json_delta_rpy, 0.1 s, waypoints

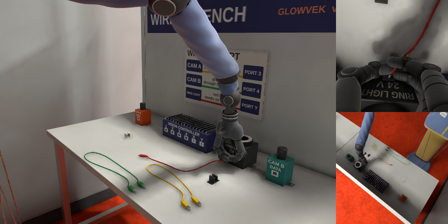R 873 -564 31, 9 0 -100, -6 100 0, 0, tips 0 -9 158, 15 0 157, -15 13 161. Base. Camera 36 -1150 518, 63 73 -28, 76 -65 1

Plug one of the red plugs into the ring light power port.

{"arm": {"position": {"x": -19.3, "y": -3.1, "z": 2.2}, "rotation": {"roll": 0.1, "pitch": -0.4, "yaw": -0.6}, "thumb": {"thumb_x": 0.0, "thumb_y": 14.9, "thumb_z": -11.7}, "index": {"index_x": 0.0, "index_y": -9.0, "index_z": -6.0}, "middle": {"middle_x": 0.0, "middle_y": -17.9, "middle_z": -9.4}}, "base": {"forward": 0.1, "left": 0.0, "turn_left": 0.0}}
